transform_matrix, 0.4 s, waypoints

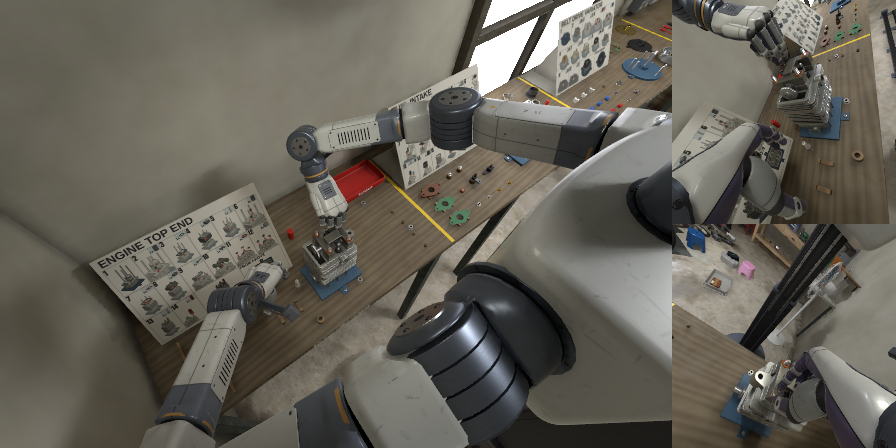R 479 73 227, 0 0 -100, -100 5 0, 1, tips 15 35 124, 16 58 126, 6 44 73, -10 40 65, -21 39 59. L 417 297 170, 0 0 -100, -67 74 0, 81, tips 15 2 124, 24 -95 125, 6 -95 125, -10 -40 66, -21 -39 59. Base. Camera 88 344 950, 44 -31 -84, -58 -82 0
right matrix: -0.052 -0.999 0.003 0.479 -0.999 0.052 0.003 0.073 -0.003 -0.002 -1.000 0.227; gripper: 0.001; thumb: 0.015 0.035 0.124; index: 0.016 0.058 0.126; middle: 0.006 0.044 0.073; ring: -0.010 0.040 0.065; little: -0.021 0.039 0.059
left matrix: -0.742 -0.671 0.001 0.417 -0.671 0.742 0.004 0.297 -0.004 0.003 -1.000 0.170; gripper: 0.081; thumb: 0.015 0.002 0.124; index: 0.024 -0.095 0.125; middle: 0.006 -0.095 0.125; ring: -0.010 -0.040 0.066; little: -0.021 -0.039 0.059
base: 0.000 0.000 0.000

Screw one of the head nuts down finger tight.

right matrix: -0.199 -0.980 0.002 0.479 -0.980 0.199 0.002 0.073 -0.003 -0.002 -1.000 0.226; gripper: 0.000; thumb: 0.017 0.052 0.118; index: 0.019 0.041 0.119; middle: 0.006 0.044 0.069; ring: -0.010 0.040 0.060; little: -0.020 0.040 0.054
left gripper: 0.082; thumb: 0.015 0.002 0.125; ring: -0.010 -0.040 0.065; little: -0.021 -0.039 0.060
